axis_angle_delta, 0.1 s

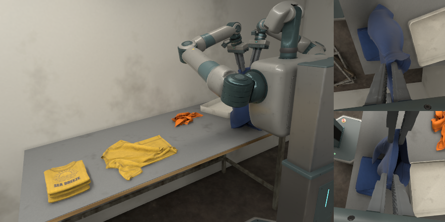R 536 -291 382, -3 30 -95, 100 9 0, 12. L 529 -197 381, 3 -31 -95, 100 9 0, 11. Base. Camera -599 823 665, 86 -37 -34, -42 -90 -8

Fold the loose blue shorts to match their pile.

right position: 0.3 3.6 1.6; rotation: 0.94 -0.32 -0.10 0.3; gripper: 0.6
left position: 0.3 3.6 1.6; rotation: 0.66 0.74 -0.14 0.4; gripper: 0.6
base: 0.0 0.0 0.0
